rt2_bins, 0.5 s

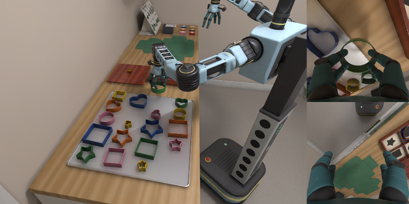R 540 -179 1161, 0 0 -100, 0 100 0, 112, tips 19 -66 131, 19 66 131, -19 66 131, -19 -66 131. L 433 409 947, 0 0 -100, 0 -100 0, 45, tips 18 31 131, 19 -30 131, -19 -30 131, -19 30 131. Base. Camera -300 1040 1589, 61 -49 -63, -63 -77 0

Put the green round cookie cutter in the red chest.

0 128 128 128 128 128 128 0 128 128 128 128 128 128 128 128 128 128 128 128 144 48 127 128 128 128 44 128 129 128 128 126 128 128 126 127 128 130 127 128 128 128
